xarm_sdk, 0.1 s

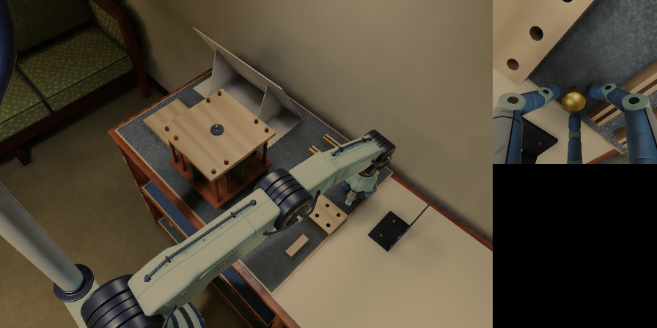R 700 -66 859, 0 0 -100, 96 27 0, 45, tips 0 -31 147, 26 16 147, -27 15 147. Base. Camera 67 -246 1876, 38 41 -83, 73 -68 0
arm.set_servo_cartesian([700.1, -66.4, 859.2, -179.9, 0.2, 105.8])
arm.set_gripper_position(271)
arm.move_thumb(0.0, -30.7, 146.7)
arm.move_index(26.4, 15.5, 146.6)
arm.move_middle(-26.6, 15.1, 147.0)
base.move(0.0, 0.0, 0.0)

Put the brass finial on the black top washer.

arm.set_servo_cartesian([700.0, -66.4, 854.2, -179.9, 0.2, 105.8])
arm.set_gripper_position(273)
arm.move_index(26.7, 15.7, 146.6)
arm.move_middle(-26.9, 15.2, 147.1)
base.move(0.0, 0.1, 0.0)
